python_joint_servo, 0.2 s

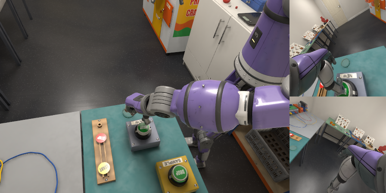R joints 94 49 -66 131 -117 100 -105, 400 -126 342, 0 0 -100, 100 0 0, 96, tips 15 -12 123, 21 106 124, 4 106 125, -13 107 122. L joints 88 60 -107 84 113 -28 -42, 497 273 90, 5 0 -100, -67 74 -3, 31, tips 16 -15 108, 16 -79 108, 6 -43 74, -10 -40 66. Torso joints 533. Camera 504 661 649, -4 -65 -76, -100 -1 7
right.servo_j([1.633, 0.854, -1.158, 2.294, -2.038, 1.739, -1.841])
right.gripper.move(0.096)
right.move_thumb(0.015, -0.012, 0.123)
right.move_index(0.021, 0.106, 0.124)
right.move_middle(0.004, 0.106, 0.125)
right.move_ring(-0.013, 0.107, 0.122)
left.servo_j([1.536, 1.041, -1.871, 1.469, 1.976, -0.494, -0.731])
left.gripper.move(0.031)
left.move_thumb(0.016, -0.015, 0.108)
left.move_index(0.016, -0.079, 0.108)
left.move_middle(0.006, -0.043, 0.074)
left.move_ring(-0.010, -0.040, 0.066)
torso.move(0.533)

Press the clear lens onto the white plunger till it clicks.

right.servo_j([1.632, 0.854, -1.158, 2.295, -2.039, 1.738, -1.841])
left.servo_j([1.520, 0.893, -1.861, 1.372, 1.957, -0.509, -0.671])
left.gripper.move(0.032)
left.move_index(0.016, -0.078, 0.108)
